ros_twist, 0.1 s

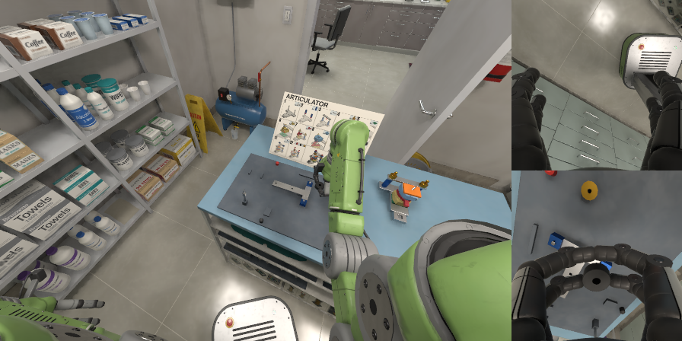R 456 -329 113, 0 0 -100, -99 10 0, 0, tips 18 -6 129, 18 3 129, -18 20 130, -18 -22 129. L 202 462 86, 0 0 -100, 0 -100 0, 126, tips 18 74 147, 18 -74 147, -18 -74 147, -18 74 147. Base. Head -10 50. Camera 108 -13 692, 63 -11 -77, -17 -98 0

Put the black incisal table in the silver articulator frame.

right_twist: {linear: {x: -0.088, y: -0.215, z: -0.012}, angular: {x: -0.10, y: -0.01, z: -1.11}}
right_gripper: {position: 0.000}
right_thumb: {thumb_x: 0.000, thumb_y: 0.000, thumb_z: 0.000}
right_index: {index_x: 0.000, index_y: 0.000, index_z: 0.000}
right_middle: {middle_x: 0.000, middle_y: 0.000, middle_z: 0.000}
right_ring: {ring_x: 0.000, ring_y: 0.000, ring_z: 0.000}
left_twist: {linear: {x: 0.000, y: 0.000, z: 0.000}, angular: {x: 0.00, y: 0.00, z: 0.00}}
left_gripper: {position: 0.126}
left_thumb: {thumb_x: 0.000, thumb_y: 0.000, thumb_z: 0.000}
left_index: {index_x: 0.000, index_y: 0.000, index_z: 0.000}
left_middle: {middle_x: 0.000, middle_y: 0.000, middle_z: 0.000}
left_ring: {ring_x: 0.000, ring_y: 0.000, ring_z: 0.000}
cmd_vel: {linear: {x: 0.000, y: 0.000}, angular: {z: 0.00}}
head: {pan: 0.00, tilt: 0.00}
